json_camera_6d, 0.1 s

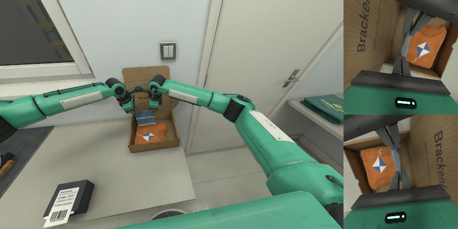R -127 -25 703, -29 57 77, -9 -82 57, 8. L -209 -16 697, 23 52 82, 21 80 -56, 3. Base. Camera 643, 0 -73 -69
{"right": {"position": [-0.127, -0.025, 0.703], "rotation": [-0.953, -0.096, -0.287, -0.090, -0.815, 0.572], "gripper": 0.008}, "left": {"position": [-0.209, -0.016, 0.697], "rotation": [0.950, -0.304, -0.078, 0.209, 0.799, -0.564], "gripper": 0.003}, "base": [0.000, 0.000, 0.000]}

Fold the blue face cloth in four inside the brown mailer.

{"right": {"position": [-0.127, -0.025, 0.703], "rotation": [-0.953, -0.096, -0.287, -0.090, -0.815, 0.572], "gripper": 0.008}, "left": {"position": [-0.210, -0.017, 0.697], "rotation": [0.950, -0.304, -0.078, 0.210, 0.800, -0.563], "gripper": 0.001}, "base": [0.000, 0.000, 0.000]}
